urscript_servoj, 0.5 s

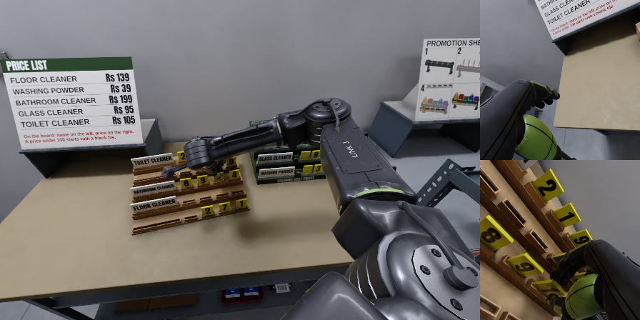R joints 94 43 -108 104 46 -89 82, 530 -274 96, -7 -34 -94, 93 -36 6, 17, tips 15 30 124, 24 63 126, 6 63 126, -10 40 66, -22 39 60. L joints 97 63 -60 115 79 -98 48, 450 276 335, 0 0 -100, -100 0 0, 96, tips 15 12 123, 21 -106 124, 4 -106 125, -13 -107 122, -28 -104 102. Torso joints 409. Base. Head -36 40. Camera 92 -49 567, 62 -45 -64, -59 -81 0
servoj([1.6355, 0.7505, -1.8766, 1.8208, 0.8088, -1.5565, 1.4341]) # right
rq_move(209) # right
set_thumb([0.015, 0.030, 0.124]) # right
set_index([0.024, 0.063, 0.126]) # right
set_middle([0.006, 0.063, 0.126]) # right
set_ring([-0.010, 0.040, 0.066]) # right
set_little([-0.022, 0.039, 0.060]) # right
servoj([1.6904, 1.0957, -1.0476, 2.0068, 1.3793, -1.7091, 0.8367]) # left
rq_move(0) # left
set_thumb([0.015, 0.012, 0.123]) # left
set_index([0.021, -0.106, 0.124]) # left
set_middle([0.004, -0.106, 0.125]) # left
set_ring([-0.013, -0.107, 0.122]) # left
set_little([-0.028, -0.104, 0.102]) # left
set_torso([0.409])
set_base([0.000, 0.000, 0.0000])
set_head([-0.6250, 0.6984])

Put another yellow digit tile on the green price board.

servoj([1.6267, 0.7471, -1.8780, 1.8150, 0.8016, -1.5515, 1.4389]) # right
rq_move(255) # right
set_thumb([0.015, 0.041, 0.125]) # right
set_index([0.023, 0.050, 0.126]) # right
set_middle([0.006, 0.052, 0.126]) # right
set_base([0.000, 0.000, -0.0001])
